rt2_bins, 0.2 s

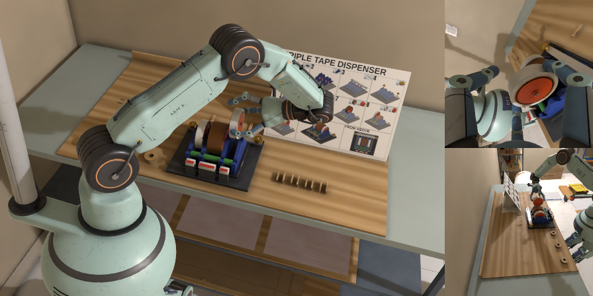R 378 -191 199, -3 93 -37, 2 -37 -93, 89, tips 0 -46 147, 51 22 147, -51 23 147. Base. Camera -612 -445 1035, 69 21 -69, 32 -95 3

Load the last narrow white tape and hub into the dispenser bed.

0 128 128 126 131 129 128 122 128 128 128 128 128 128 128 128 128 128 128 128
